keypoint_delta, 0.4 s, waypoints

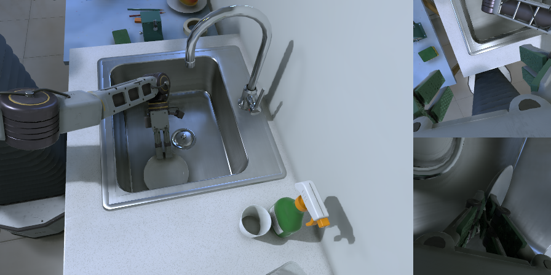R -81 850 418, 14 63 -77, 11 -78 -62, 5. L -311 426 660, 16 98 -6, 21 -9 -97, 112. Camera 1629, 6 87 49, 100 -7 0

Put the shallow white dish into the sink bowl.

R500504500499515510503487488 L499500500
